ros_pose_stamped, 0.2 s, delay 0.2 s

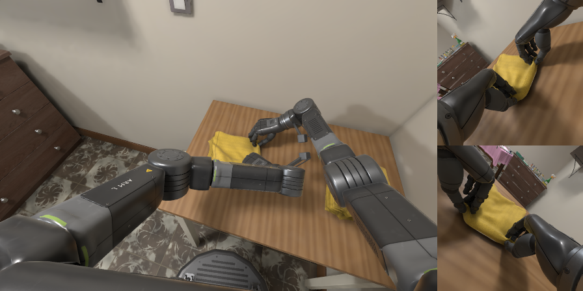R 570 -94 23, 0 17 -98, -2 98 17, 2, tips 16 41 123, 21 58 125, 4 59 125, -13 55 122, -27 57 109. L 446 -76 24, 22 3 -98, -67 -72 -18, 2, tips 15 -35 125, 22 -53 127, 4 -51 126, -13 -47 121, -28 -49 110. Base. Camera 73 7 646, 60 7 -80, 12 -99 0
right_pose: {position: {x: 0.5697, y: -0.0944, z: 0.0233}, orientation: {x: 0.009, y: -0.996, z: -0.087, w: 0.000}}
right_gripper: {position: 0.0025}
right_thumb: {thumb_x: 0.0162, thumb_y: 0.0410, thumb_z: 0.1225}
right_index: {index_x: 0.0212, index_y: 0.0578, index_z: 0.1251}
right_middle: {middle_x: 0.0039, middle_y: 0.0591, middle_z: 0.1247}
right_ring: {ring_x: -0.0126, ring_y: 0.0546, ring_z: 0.1218}
right_little: {little_x: -0.0273, little_y: 0.0566, little_z: 0.1093}
left_pose: {position: {x: 0.4456, y: -0.0756, z: 0.0239}, orientation: {x: -0.922, y: 0.370, z: -0.095, w: 0.057}}
left_gripper: {position: 0.0019}
left_thumb: {thumb_x: 0.0154, thumb_y: -0.0355, thumb_z: 0.1255}
left_index: {index_x: 0.0218, index_y: -0.0533, index_z: 0.1266}
left_middle: {middle_x: 0.0037, middle_y: -0.0513, middle_z: 0.1257}
left_ring: {ring_x: -0.0126, ring_y: -0.0468, ring_z: 0.1215}
left_little: {little_x: -0.0281, little_y: -0.0485, little_z: 0.1096}
base: {forward: 0.0000, left: 0.0000, turn_left: 0.000}

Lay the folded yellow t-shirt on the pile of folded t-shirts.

right_pose: {position: {x: 0.5698, y: -0.0917, z: 0.0288}, orientation: {x: 0.009, y: -0.997, z: -0.076, w: 0.004}}
right_gripper: {position: 0.0000}
right_thumb: {thumb_x: 0.0172, thumb_y: 0.0520, thumb_z: 0.1187}
right_index: {index_x: 0.0204, index_y: 0.0492, index_z: 0.1222}
right_middle: {middle_x: 0.0039, middle_y: 0.0541, middle_z: 0.1237}
right_ring: {ring_x: -0.0126, ring_y: 0.0531, ring_z: 0.1218}
right_little: {little_x: -0.0274, little_y: 0.0547, little_z: 0.1093}
left_pose: {position: {x: 0.4461, y: -0.0731, z: 0.0289}, orientation: {x: -0.923, y: 0.369, z: -0.100, w: 0.047}}
left_gripper: {position: 0.0000}
left_thumb: {thumb_x: 0.0171, thumb_y: -0.0587, thumb_z: 0.1169}
left_index: {index_x: 0.0204, index_y: -0.0397, index_z: 0.1215}
left_middle: {middle_x: 0.0044, middle_y: -0.0457, middle_z: 0.1230}
left_ring: {ring_x: -0.0125, ring_y: -0.0469, ring_z: 0.1211}
left_little: {little_x: -0.0280, little_y: -0.0485, little_z: 0.1096}
base: {forward: -0.0001, left: 0.0000, turn_left: 0.000}
